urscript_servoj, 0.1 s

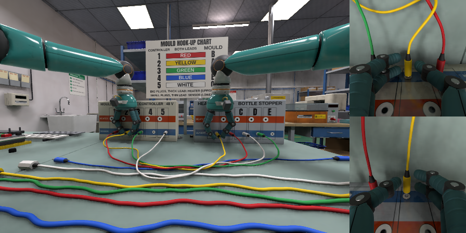R joints 112 52 -70 82 84 -89 -36, 622 -127 42, 16 -1 -99, -3 100 -1, 20, tips 0 -19 145, 12 18 147, -12 18 147. L joints 112 60 -72 74 91 -90 -56, 636 229 45, 6 0 -100, 9 100 1, 20, tips 0 19 146, 12 -18 147, -12 -18 147. Torso joints 359. Base. Camera 183 6 128, 100 6 -5, 6 -100 0
servoj([1.9558, 0.9047, -1.2162, 1.4394, 1.4666, -1.5543, -0.6296]) # right
rq_move(215) # right
set_thumb([0.000, -0.019, 0.145]) # right
set_index([0.012, 0.018, 0.147]) # right
set_middle([-0.012, 0.018, 0.147]) # right
servoj([1.9493, 1.0494, -1.2528, 1.2964, 1.5951, -1.5727, -0.9735]) # left
rq_move(214) # left
set_thumb([0.000, 0.019, 0.146]) # left
set_index([0.012, -0.018, 0.147]) # left
set_middle([-0.012, -0.018, 0.147]) # left
set_torso([0.359])
set_base([0.000, 0.000, 0.0000])

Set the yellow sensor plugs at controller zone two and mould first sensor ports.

servoj([1.9526, 0.9100, -1.2160, 1.4505, 1.4633, -1.5511, -0.6200]) # right
rq_move(214) # right
set_thumb([0.000, -0.019, 0.146]) # right
set_index([0.012, 0.017, 0.146]) # right
set_middle([-0.012, 0.018, 0.146]) # right
servoj([1.9485, 1.0513, -1.2523, 1.3015, 1.5956, -1.5728, -0.9714]) # left
set_thumb([0.000, 0.020, 0.145]) # left
